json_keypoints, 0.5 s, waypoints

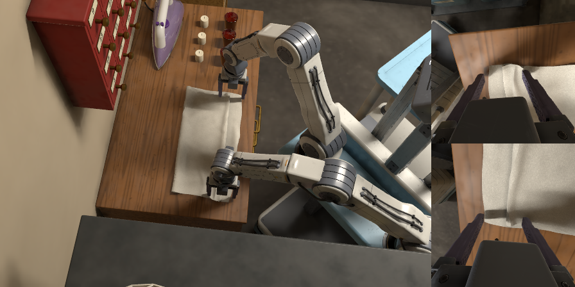R 312 -546 28, 0 0 -100, 71 -71 0, 68. L 571 -286 27, 0 0 -100, 71 -71 0, 67. Camera 926 70 1440, -29 -32 -90, -78 63 2
{"right": {"points": [312.3, -546.4, 148.4, 280.9, -515.2, 28.4, 343.6, -577.7, 28.3]}, "left": {"points": [570.0, -285.7, 147.0, 601.3, -316.6, 27.2, 539.8, -255.1, 26.9]}}

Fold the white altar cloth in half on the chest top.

{"right": {"points": [357.0, -585.4, 153.3, 323.7, -552.3, 33.4, 389.8, -618.4, 33.2]}, "left": {"points": [610.6, -334.2, 154.5, 642.9, -366.1, 34.7, 579.3, -302.5, 34.3]}}
